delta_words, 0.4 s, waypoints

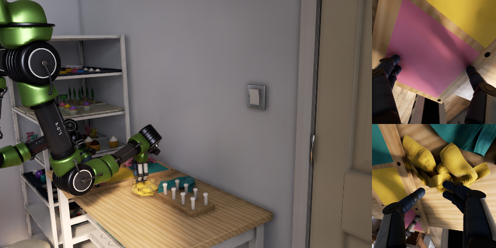R -217 541 1471, -16 97 21, 46 26 -85, 34, tips 0 -26 145, 12 25 146, -12 25 146. L -459 573 1519, 0 100 1, 85 1 -52, 126, tips 0 74 143, 12 -72 144, -12 -73 144. Base. Camera 1383, -1 21 98, 100 3 0

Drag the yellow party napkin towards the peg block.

R right 16 up 32 away 29 tipnear 5 tipright 4 open 11t500494500i500505500m500506500 L left 1 down 16 away 2 tipnear 1 close 11t500494502i500505502m500506503
